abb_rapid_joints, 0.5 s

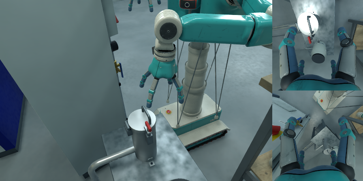R joints 101 20 -56 92 101 -107 6, 353 28 1133, 0 0 -100, 0 100 0, 126, tips 0 -73 123, 72 0 123, 0 72 123, -72 0 123. L joints 54 77 -43 92 -95 91 -119, 489 457 992, 11 1 -99, -81 -57 -10, 126, tips 0 71 124, 72 0 123, 0 -72 123, -71 0 123. Torso joints 455. Camera 685 862 1394, -21 -73 -65, -93 35 -10
T_ROB_R: MoveAbsJ [100.7,20.5,-55.5,92.3,101.2,-106.9,5.5], vmax, fine, tool0;
T_ROB_R: g_MoveTo 126.1;
T_ROB_R: Set_thumb [0.0,-72.5,123.2];
T_ROB_R: Set_index [72.4,0.0,123.3];
T_ROB_R: Set_middle [0.0,72.4,123.3];
T_ROB_R: Set_ring [-72.4,0.0,123.3];
T_ROB_L: MoveAbsJ [53.8,76.8,-42.6,92.1,-95.3,91.2,-119.3], vmax, fine, tool0;
T_ROB_L: g_MoveTo 126.1;
T_ROB_L: Set_thumb [0.0,71.0,123.5];
T_ROB_L: Set_index [71.6,0.0,123.1];
T_ROB_L: Set_middle [0.0,-71.6,123.3];
T_ROB_L: Set_ring [-71.1,0.0,122.9];
Set_torso [454.9];

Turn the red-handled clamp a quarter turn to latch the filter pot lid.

T_ROB_R: MoveAbsJ [100.7,20.5,-55.5,92.4,101.2,-106.9,5.6], vmax, fine, tool0;
T_ROB_L: MoveAbsJ [53.3,78.5,-41.8,95.1,-93.9,91.8,-117.6], vmax, fine, tool0;
T_ROB_L: Set_thumb [0.0,71.8,123.8];
T_ROB_L: Set_index [72.2,0.0,123.1];
T_ROB_L: Set_middle [0.0,-72.1,123.5];
T_ROB_L: Set_ring [-71.6,0.0,123.2];
